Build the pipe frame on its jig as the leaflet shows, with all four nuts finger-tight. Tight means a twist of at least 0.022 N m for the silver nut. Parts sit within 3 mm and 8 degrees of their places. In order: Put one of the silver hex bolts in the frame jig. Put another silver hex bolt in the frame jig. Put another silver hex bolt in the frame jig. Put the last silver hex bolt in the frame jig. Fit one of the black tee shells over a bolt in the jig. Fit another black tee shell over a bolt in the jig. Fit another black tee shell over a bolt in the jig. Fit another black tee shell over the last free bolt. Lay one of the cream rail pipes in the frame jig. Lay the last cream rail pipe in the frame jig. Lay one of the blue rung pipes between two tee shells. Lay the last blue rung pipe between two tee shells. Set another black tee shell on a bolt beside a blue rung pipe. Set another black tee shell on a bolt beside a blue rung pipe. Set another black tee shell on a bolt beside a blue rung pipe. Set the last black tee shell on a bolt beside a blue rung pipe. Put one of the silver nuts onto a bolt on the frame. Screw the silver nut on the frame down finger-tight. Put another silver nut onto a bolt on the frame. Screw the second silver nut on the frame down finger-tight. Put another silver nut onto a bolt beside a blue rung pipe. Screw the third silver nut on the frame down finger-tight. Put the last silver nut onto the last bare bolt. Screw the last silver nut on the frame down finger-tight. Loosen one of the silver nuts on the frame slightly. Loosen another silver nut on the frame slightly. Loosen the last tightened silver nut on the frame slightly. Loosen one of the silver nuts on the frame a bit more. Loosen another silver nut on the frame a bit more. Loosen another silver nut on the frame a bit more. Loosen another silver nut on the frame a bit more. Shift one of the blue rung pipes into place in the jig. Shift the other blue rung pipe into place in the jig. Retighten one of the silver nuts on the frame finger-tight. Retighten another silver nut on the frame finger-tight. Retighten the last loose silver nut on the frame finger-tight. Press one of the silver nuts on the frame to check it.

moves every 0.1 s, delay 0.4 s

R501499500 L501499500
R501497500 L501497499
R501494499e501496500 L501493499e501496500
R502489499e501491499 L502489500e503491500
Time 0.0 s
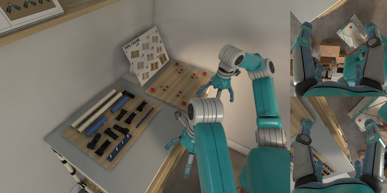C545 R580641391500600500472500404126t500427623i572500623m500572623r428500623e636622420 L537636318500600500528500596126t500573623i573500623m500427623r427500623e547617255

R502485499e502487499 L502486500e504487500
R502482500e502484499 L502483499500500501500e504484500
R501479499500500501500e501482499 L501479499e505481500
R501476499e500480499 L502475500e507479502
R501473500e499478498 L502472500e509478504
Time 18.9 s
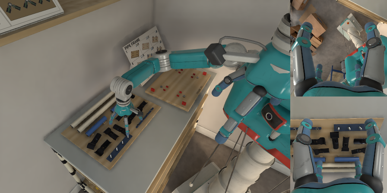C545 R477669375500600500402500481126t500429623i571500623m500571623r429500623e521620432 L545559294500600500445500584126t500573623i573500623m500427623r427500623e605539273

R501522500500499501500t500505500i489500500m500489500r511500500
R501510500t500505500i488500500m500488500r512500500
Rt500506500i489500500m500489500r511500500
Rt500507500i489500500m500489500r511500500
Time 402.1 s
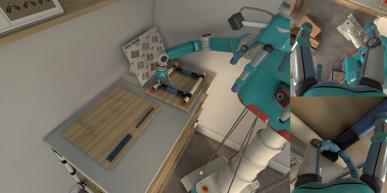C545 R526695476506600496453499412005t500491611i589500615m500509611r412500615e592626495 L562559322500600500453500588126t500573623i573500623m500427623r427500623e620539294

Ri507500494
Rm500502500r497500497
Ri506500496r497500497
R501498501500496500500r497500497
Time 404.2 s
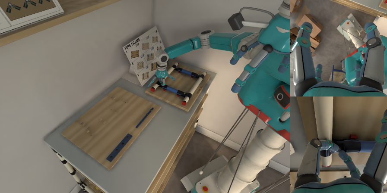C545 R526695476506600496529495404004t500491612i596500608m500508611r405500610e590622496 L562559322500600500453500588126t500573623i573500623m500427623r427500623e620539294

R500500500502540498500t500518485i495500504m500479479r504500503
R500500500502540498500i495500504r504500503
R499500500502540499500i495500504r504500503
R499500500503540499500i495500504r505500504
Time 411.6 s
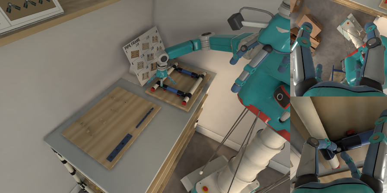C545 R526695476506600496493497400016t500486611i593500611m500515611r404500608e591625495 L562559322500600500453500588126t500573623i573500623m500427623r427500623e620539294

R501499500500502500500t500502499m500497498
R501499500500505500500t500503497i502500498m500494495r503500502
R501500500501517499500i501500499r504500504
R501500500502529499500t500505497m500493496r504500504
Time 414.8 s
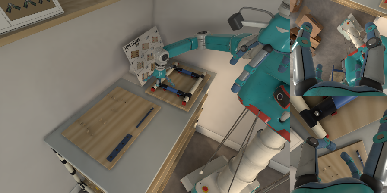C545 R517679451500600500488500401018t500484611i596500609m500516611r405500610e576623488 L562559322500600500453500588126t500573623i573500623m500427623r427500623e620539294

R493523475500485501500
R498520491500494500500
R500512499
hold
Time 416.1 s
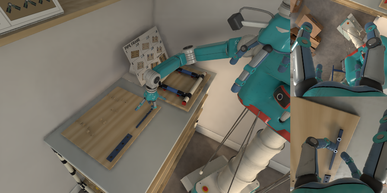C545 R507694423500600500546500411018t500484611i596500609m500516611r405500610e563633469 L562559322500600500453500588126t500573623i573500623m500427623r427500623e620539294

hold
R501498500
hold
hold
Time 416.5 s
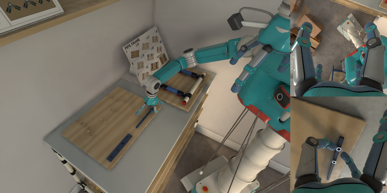C545 R508702423500600500546500411018t500484611i596500609m500516611r405500610e564637468 L562559322500600500453500588126t500573623i573500623m500427623r427500623e620539294

hold
Rt500505500m500495500r498500498
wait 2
Rt500504500m500495500
Rt500504500m500495500r498500498
Rt500504500m500495500
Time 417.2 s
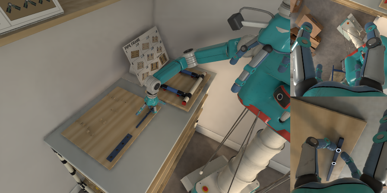C545 R508702423500600500546500411016t500485611i596500609m500515611r405500610e564637468 L562559322500600500453500588126t500573623i573500623m500427623r427500623e620539294

Rt500501499m500498498
Rt500503497i497500503m500494495r501500500
Ri495500504r503500503
Rt500504497i495500504m500494496r504500503
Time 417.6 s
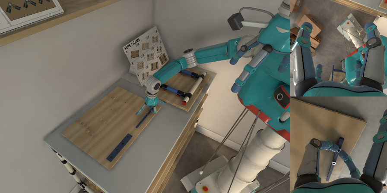C545 R508702423500600500546500411006t500491611i596500609m500510612r406500610e564637468 L562559322500600500453500588126t500573623i573500623m500427623r427500623e620539294

Rt500504498i495500504r503500503
Ri495500504r503500502
Ri495500504r503500502
hold
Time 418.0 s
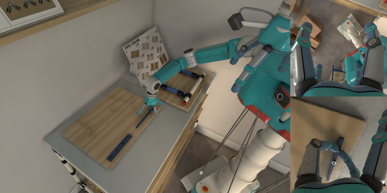C545 R508702423500600500546500411005t500491611i593500612m500509611r409500613e564637468 L562559322500600500453500588126t500573623i573500623m500427623r427500623e620539294

hold
hold
R500497500
R501494500
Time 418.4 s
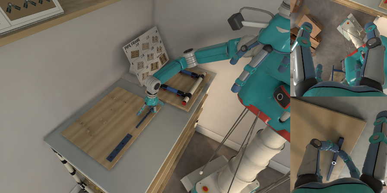C545 R508702423500600500546500411005t500491611i588500616m500509611r415500617e564637468 L562559322500600500453500588126t500573623i573500623m500427623r427500623e620539294

R501488500
R500481501
R500471501
R501460502
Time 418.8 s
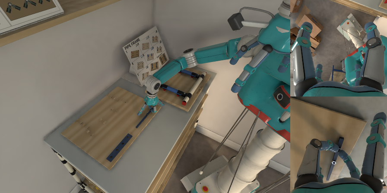C545 R508701423500600500546500411005t500491611i586500617m500509611r417500619e564636468 L562559322500600500453500588126t500573623i573500623m500427623r427500623e620539294

R503461506e500486511
R507474514
R509488514
R505494508
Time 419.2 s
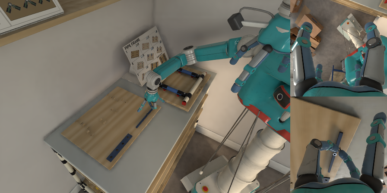C545 R508692423500600500546500411005t500491611i586500617m500509611r417500619e563633470 L562559322500600500453500588126t500573623i573500623m500427623r427500623e620539294

hold
R500499500
hold
hold
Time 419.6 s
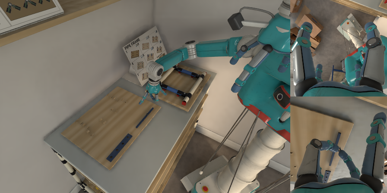C545 R510683428500600500546500411005t500491611i586500617m500509611r417500619e565628476 L562559322500600500453500588126t500573623i573500623m500427623r427500623e620539294

R507497513500499500500t500505496i501500499m500493495
R514495527500498500500t500507494m500489492
R521492542500497500500t500508494i499500500m500488492r498500498
R527491552499496500500
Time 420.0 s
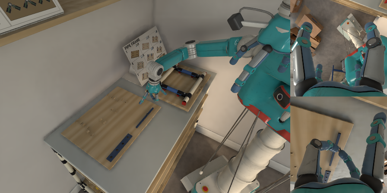C545 R510683428500600500546500411005t500491611i586500617m500509611r417500619e565628476 L562559322500600500453500588126t500573623i573500623m500427623r427500623e620539294

R531490557499496500500r498500499e541470536
R532491558500496500500m500488491
R531492558500496499500i503500498
R530494559500496499500
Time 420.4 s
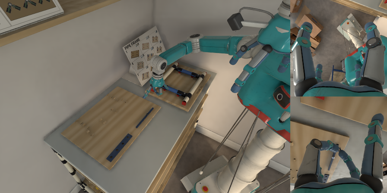C545 R517681442500600500549500413005t500491611i583500619m500509611r417500619e572623485 L562559322500600500453500588126t500573623i573500623m500427623r427500623e620539294

R531497560501496500500
R531499561501496500500
R531500562501496500500
R531502561500496499500
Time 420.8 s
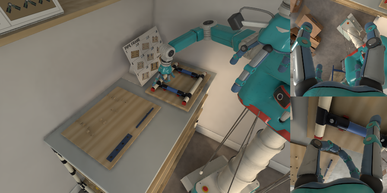C545 R531677471500600499556499417005t500491611i581500620m500509612r415500618e595607502 L562559322500600500453500588126t500573623i573500623m500427623r427500623e620539294

R531504559500496499500e535514500
R530506558501496500500e531518498
R529509556501496500500e523509498
R526511550501497500500
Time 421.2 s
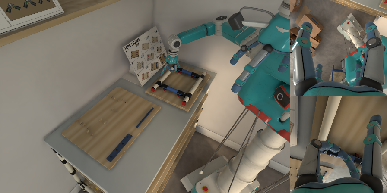C545 R544678499500600499561499420005t500491611i581500620m500509612r415500618e614605506 L562559322500600500453500588126t500573623i573500623m500427623r427500623e620539294

R517515533501498500500
R508518515
R502512505500499500500
hold
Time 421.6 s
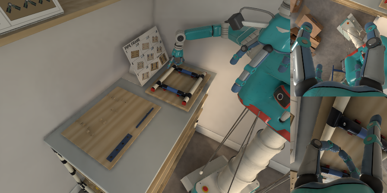C545 R556682523500600500565500424005t500491611i582500620m500509612r415500618e624610505 L562559322500600500453500588126t500573623i573500623m500427623r427500623e620539294

hold
hold
Rm500487490r497500498
hold
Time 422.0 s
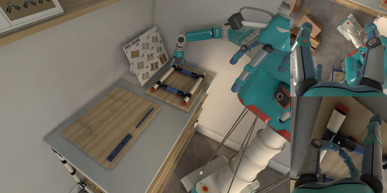C545 R558688527500600500566500425005t500491611i582500620m500509612r415500618e623613505 L562559322500600500453500588126t500573623i573500623m500427623r427500623e620539294

hold
Rr497500498
hold
Rr497500498
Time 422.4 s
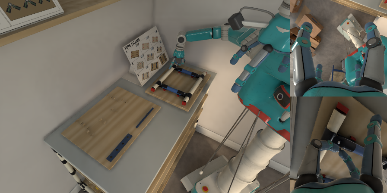C545 R558688527500600500566500425005t500491611i582500620m500509612r414500617e624613505 L562559322500600500453500588126t500573623i573500623m500427623r427500623e620539294

Ri503500498r497500498
hold
hold
R501507499
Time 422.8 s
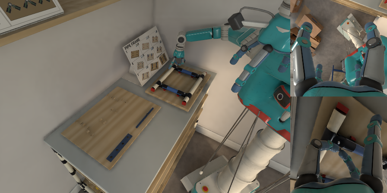C545 R558688527500600500566500425005t500491611i582500619m500509612r411500615e624613505 L562559322500600500453500588126t500573623i573500623m500427623r427500623e620539294

R501515499
R500514500
R500508500
R500503500
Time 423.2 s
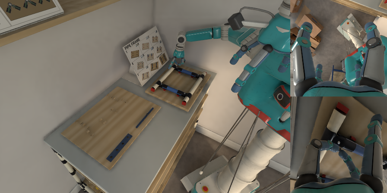C545 R558689527500600500566500425005t500491611i583500619m500509612r409500613e623614504 L562559322500600500453500588126t500573623i573500623m500427623r427500623e620539294

hold
hold
hold
R501501500500520500500
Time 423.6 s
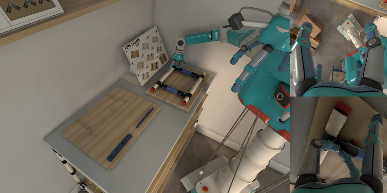C545 R558693527500600500566500425005t500491611i583500619m500509611r409500613e622616504 L562559322500600500453500588126t500573623i573500623m500427623r427500623e620539294

R501501500500540500500
R501501500500547500500
R501501500500548500500
R501501500500548500500
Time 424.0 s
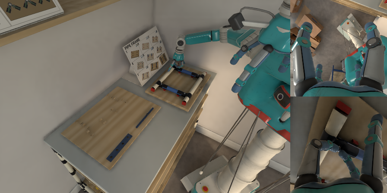C545 R558694527500600500556500417005t500491611i583500619m500509611r409500613e623617504 L562559322500600500453500588126t500573623i573500623m500427623r427500623e620539294

R501501500499548500500
R501501500499548500500
R501501500500548499500
R500501500500549499500i503500498r497500498
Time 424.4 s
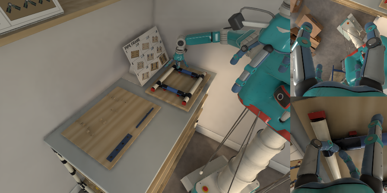C545 R558694527499600501489500401005t500491611i583500619m500509611r409500613e623619503 L562559322500600500453500588126t500573623i573500623m500427623r427500623e620539294

R500501500500549500500i503500498
R501501500500548501500i503500498
R501501500500545501500t500507495i503500498r497500498
R501501500500528500500i503500498
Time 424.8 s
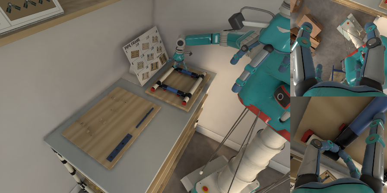C545 R558694527501600500426501433005t500491611i585500618m500509611r408500612e623623502 L562559322500600500453500588126t500573623i573500623m500427623r427500623e620539294

hold
R500501500500502500500
hold
hold
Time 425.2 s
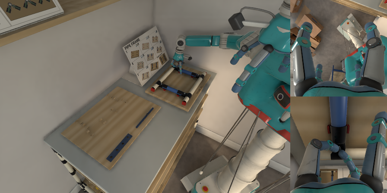C545 R558694527500600500401500486005t500491611i588500615m500509611r406500611e624626500 L562559322500600500453500588126t500573623i573500623m500427623r427500623e620539294

R500499501497500496500t500505496i502500498m500490493r498500498
R500497501495496494500t500502499i501500500m500496498r500500499
R500496500496475496500t500499500i499500500m500501500r501500500
R500495500497453500500t500498500i501500500m500503500r501500501
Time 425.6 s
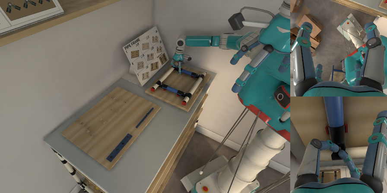C545 R558694527500600500401500488005t500491611i590500614m500509611r405500609e624626500 L562559322500600500453500588126t500573623i573500623m500427623r427500623e620539294

R501495500497444502500t500496500i501500500m500504500r501500501
R501497500497442503500t500495500i502500499m500505500r499500500
R500498500496442503500i504500497
R500499500496442502500i504500496r499500499
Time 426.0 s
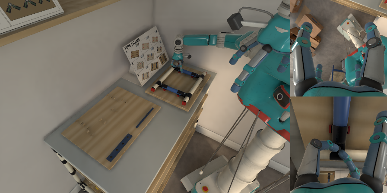C545 R558693527506600496412504453006t500490612i589500614m500510611r405500609e620623501 L562559322500600500453500588126t500573623i573500623m500427623r427500623e620539294

R500500500497442502500
R500501500497446502500i503500497
R500500500498466502500i502500498r497500497
R500499500499488501500i502500498r497500497
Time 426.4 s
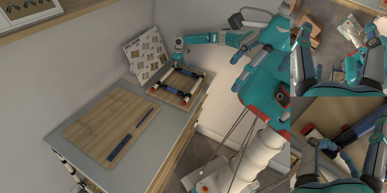C545 R558693527506600496480497402015t500485612i592500612m500514611r404500609e620620503 L562559322500600500453500588126t500573623i573500623m500427623r427500623e620539294

hold
Rr497500497
Rt500505500i506500495m500496500r497500497
R501500501t500503498i506500495m500496498r497500497
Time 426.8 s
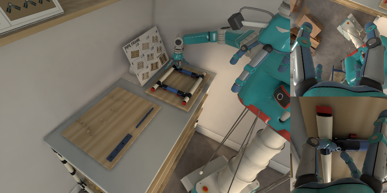C545 R558693527506600496532494405016t500485612i591500613m500514611r407500611e619619503 L562559322500600500453500588126t500573623i573500623m500427623r427500623e620539294

R501501501501504500500t500508494i503500497m500488492r499500499
R501501500502525499500t500502498i503500497m500497498r497500497
R501499500503547498500t500506497i500500499m500492495r498500498
R501498500503556498500t500499503i502500498m500503504r496500496
R500499500503558498500t500502500i500500501m500496499r497500497
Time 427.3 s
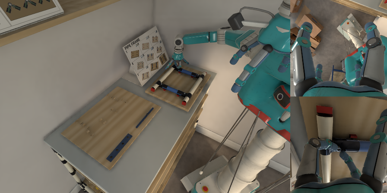C545 R558694527506600496530495405007t500490609i594500610m500510609r408500612e619619503 L562559322500600500453500588126t500573623i573500623m500427623r427500623e620539294

R500499500503558498500t500507495i498500502m500489492r499500499
R501499500503558497500t500497503i501500499m500503503r495500496
R500499500503558498500
R500498500504555498500t500496503i502500498r494500495
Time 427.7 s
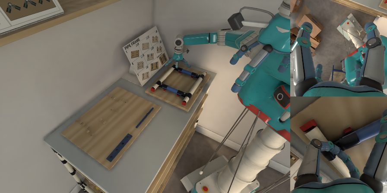C545 R558694527506600496454499411000t500493608i595500609m500506608r408500613e620622502 L562559322500600500453500588126t500573623i573500623m500427623r427500623e620539294

R501496500502534498500t500498502m500504503r497500497
R501493500500507499500t500499502m500503502
R500493501499477501500
R500495500497454502500
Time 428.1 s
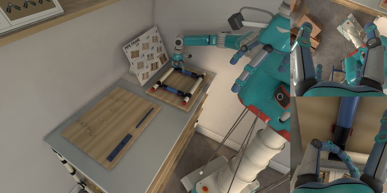C545 R558694527506600497403505478002t500491610i596500609m500507610r405500610e620625501 L562559322500600500453500588126t500573623i573500623m500427623r427500623e620539294

R501497500496444502500t500500499
R501498501497442502500t500500499
R500499501497442503500
R500498500496441503500
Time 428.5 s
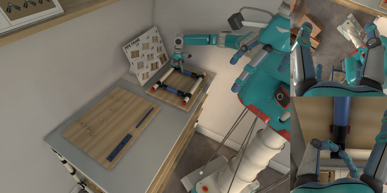C545 R558692527506600496411504454006t500490612i596500608m500510611r404500608e620623501 L562559322500600500453500588126t500573623i573500623m500427623r427500623e620539294

R500499500496441502500
R501500500497446502500
R500503500498467502500
R500506500500492500500
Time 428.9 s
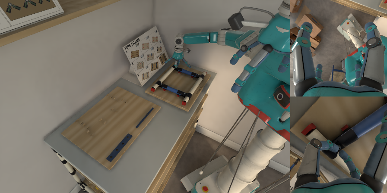C545 R558692527506600496480497402006t500490611i596500608m500510611r404500608e620619503 L562559322500600500453500588126t500573623i573500623m500427623r427500623e620539294

R500504500502522499500
R500501500503547498500m500500501
R501501500503557498500
R501501500503559498500
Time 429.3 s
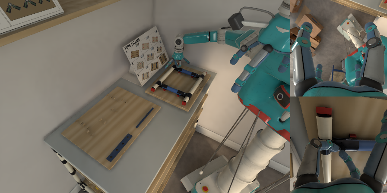C545 R558694527506600496530495405006t500490611i596500608m500509611r404500608e619619503 L562559322500600500453500588126t500573623i573500623m500427623r427500623e620539294

R501501500503559498500
R501500501504560497500
R501501500504560497500t500501500m500502503
R501500500503556498500m500503503
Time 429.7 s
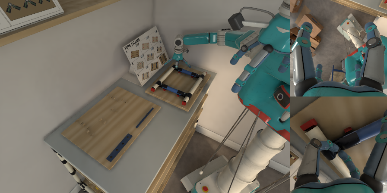C545 R558694527506600496455499411005t500490611i596500608m500508610r404500608e620622502 L562559322500600500453500588126t500573623i573500623m500427623r427500623e620539294

R501496501502535499500
R501493501500509499500m500503504
R501493500499478501500m500502502
R500495500497454502500m500500499
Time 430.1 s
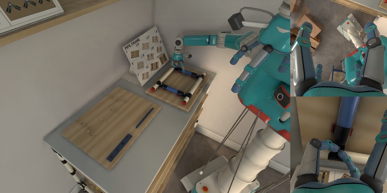C545 R558694527506600497403505477004t500490611i596500608m500508610r404500608e620625501 L562559322500600500453500588126t500573623i573500623m500427623r427500623e620539294

R500497500496444502500m500499498
R500498501497442502500
R501499500497442502500
R501498499496441502500
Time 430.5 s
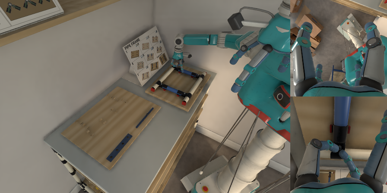C545 R558692527506600496412503453006t500491611i596500608m500511613r404500608e620623501 L562559322500600500453500588126t500573623i573500623m500427623r427500623e620539294

R500499500496442503500
R500500500497446503500
R500503501498466501500
R500506500500492500500
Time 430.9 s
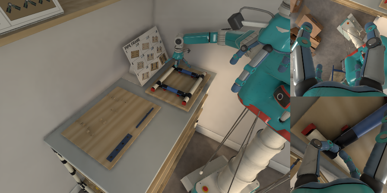C545 R558692527506600496481498402005t500491611i596500608m500510611r404500608e620620503 L562559322500600500453500588126t500573623i573500623m500427623r427500623e620539294

R500504500502523499500
R501501500503547498500
R501501500503557498500
R501501500503559498500m500501502
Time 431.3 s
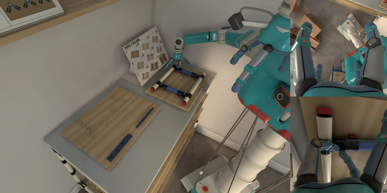C545 R558694527506600496530495405005t500491611i596500608m500509611r404500608e619619503 L562559322500600500453500588126t500573623i573500623m500427623r427500623e620539294

R501501500503560498500t500499500
R501501500504560498500
R501501500504559497500m500502503
R501500500503555497500
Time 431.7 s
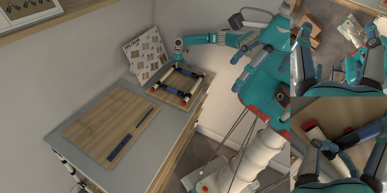C545 R558694527506600496455499411004t500491611i596500608m500509610r404500608e620622502 L562559322500600500453500588126t500573623i573500623m500427623r427500623e620539294

R501496500502535499500m500503504
R501493500500509500500t500501500
R501493501498478501500
R500495500497454502500m500500499
